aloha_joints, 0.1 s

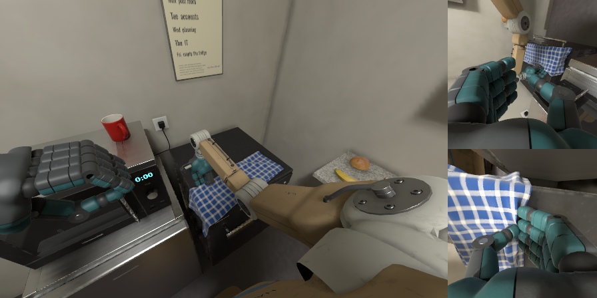R joints 38 10 67 11 -102 2, 604 -238 38, 1 0 -100, 100 10 1, 0, tips 0 -18 177, 43 1 182, 14 1 182, -14 1 182, -43 1 182. L joints 32 33 132 93 -91 -12, 391 50 425, 8 -85 -51, -10 51 -86, 26, tips 0 27 180, 43 -24 183, 14 -24 183, -14 -24 183, -43 -24 183. Torso joints 630. Head -31 39. Camera 93 -44 690, 66 -41 -63, -52 -85 0
[0.558, 0.584, 2.307, 1.632, -1.589, -0.206, 0.17, 0.000, 0.027, 0.180, 0.043, -0.024, 0.183, 0.014, -0.024, 0.183, -0.014, -0.024, 0.183, -0.043, -0.024, 0.183, 0.655, 0.170, 1.164, 0.201, -1.775, 0.029, 0.00, 0.000, -0.018, 0.177, 0.043, 0.001, 0.182, 0.014, 0.001, 0.182, -0.014, 0.001, 0.182, -0.043, 0.001, 0.182, 0.630, -0.549, 0.681]

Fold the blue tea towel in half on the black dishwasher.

[0.558, 0.583, 2.306, 1.631, -1.590, -0.206, 0.17, 0.000, 0.028, 0.180, 0.043, -0.024, 0.183, 0.014, -0.025, 0.183, -0.014, -0.025, 0.183, -0.043, -0.024, 0.183, 0.705, 0.182, 1.074, 0.212, -1.736, 0.046, 0.00, 0.000, -0.004, 0.171, 0.043, -0.005, 0.179, 0.014, -0.005, 0.179, -0.014, -0.005, 0.179, -0.043, -0.005, 0.179, 0.630, -0.548, 0.681]
